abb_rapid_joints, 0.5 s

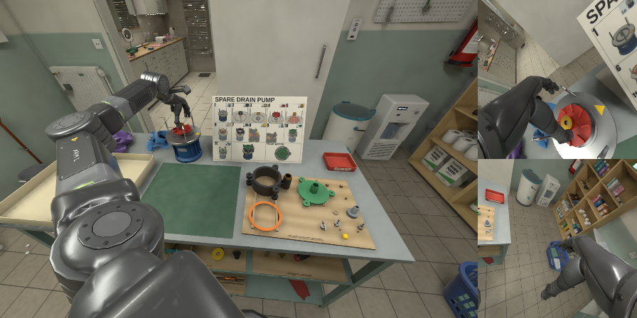R joints 6 125 29 106 116 -75 31, 375 -332 449, 0 0 -100, 100 0 0, 96, tips 15 -12 123, 21 106 124, 4 106 125, -13 107 122, -28 104 102. L joints 74 88 -66 60 81 -59 9, 390 766 176, -1 0 -100, -80 -60 1, 91, tips 16 10 121, 24 -96 126, 6 -96 126, -10 -40 66, -21 -39 59. Torso joints 316. Base. Head 45 40. Camera 61 64 566, 53 54 -66, 71 -71 -2
T_ROB_R: MoveAbsJ [5.6,124.7,29.2,106.1,116.1,-74.6,30.9], vmax, fine, tool0;
T_ROB_R: g_MoveTo 96.0;
T_ROB_R: Set_thumb [14.9,-11.9,123.1];
T_ROB_R: Set_index [21.1,105.6,124.2];
T_ROB_R: Set_middle [3.9,106.3,125.3];
T_ROB_R: Set_ring [-12.5,106.7,121.6];
T_ROB_R: Set_little [-28.2,104.4,102.2];
T_ROB_L: MoveAbsJ [73.6,88.4,-65.6,59.8,80.6,-59.2,9.1], vmax, fine, tool0;
T_ROB_L: g_MoveTo 90.8;
T_ROB_L: Set_thumb [16.0,9.9,121.0];
T_ROB_L: Set_index [23.6,-96.2,125.7];
T_ROB_L: Set_middle [6.4,-95.7,125.5];
T_ROB_L: Set_ring [-9.6,-40.4,65.6];
T_ROB_L: Set_little [-21.0,-39.0,59.3];
Set_torso [316.4];
Set_base [0.0,0.0,0.0];
Set_head [45.1,40.0];

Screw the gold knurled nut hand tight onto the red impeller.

T_ROB_R: MoveAbsJ [5.1,125.4,29.5,106.1,116.4,-74.3,31.3], vmax, fine, tool0;
T_ROB_L: MoveAbsJ [75.0,83.0,-64.1,50.9,79.2,-59.4,5.2], vmax, fine, tool0;
T_ROB_L: g_MoveTo 84.8;
T_ROB_L: Set_thumb [19.3,1.2,125.0];
T_ROB_L: Set_middle [5.8,-95.6,125.1];
T_ROB_L: Set_little [-20.9,-39.7,58.6];
Set_base [-0.3,-0.4,0.0];
